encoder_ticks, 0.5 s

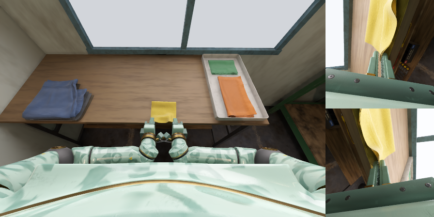R joints 26 24 -88 100 -14 -93 36, 384 -67 805, 88 2 -47, 47 0 88, 3. L joints 26 23 -89 99 -14 -93 36, 385 58 806, 89 -2 -46, -46 0 -89, 8. Torso joints 388. Base. Head 0 60. Camera 116 0 1408, 50 0 -87, 0 -100 0
2340,2322,1046,3189,1892,995,2453,3,2348,2309,1036,3179,1892,992,2454,8,388,0,0,2048,2049,2731

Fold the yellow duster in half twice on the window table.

2351,2331,1034,3199,1901,986,2463,16,2350,2317,1039,3188,1896,992,2450,16,389,0,0,2048,2049,2731
